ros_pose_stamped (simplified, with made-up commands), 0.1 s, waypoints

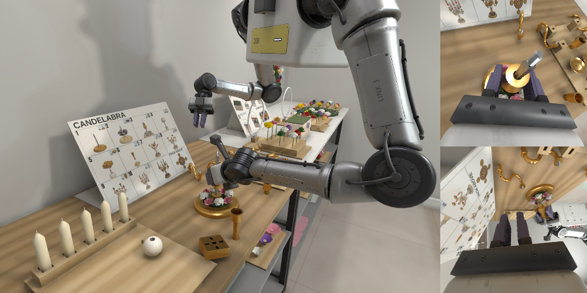R 222 -255 201, 28 49 -82, -86 50 0, 15. L 241 21 103, 13 -83 -55, -99 -17 1, 40. Base. Camera 484 715 473, -32 -88 -34, -94 33 2
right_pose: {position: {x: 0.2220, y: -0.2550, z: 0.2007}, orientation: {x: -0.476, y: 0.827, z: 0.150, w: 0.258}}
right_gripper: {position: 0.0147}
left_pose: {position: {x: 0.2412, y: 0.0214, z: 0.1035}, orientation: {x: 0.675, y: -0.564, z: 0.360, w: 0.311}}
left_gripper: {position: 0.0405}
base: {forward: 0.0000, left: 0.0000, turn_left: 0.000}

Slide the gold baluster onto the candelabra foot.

right_pose: {position: {x: 0.2223, y: -0.2543, z: 0.2011}, orientation: {x: -0.474, y: 0.828, z: 0.154, w: 0.258}}
left_pose: {position: {x: 0.2412, y: 0.0214, z: 0.0973}, orientation: {x: 0.674, y: -0.565, z: 0.363, w: 0.309}}
left_gripper: {position: 0.0327}
base: {forward: 0.0000, left: 0.0000, turn_left: -0.001}
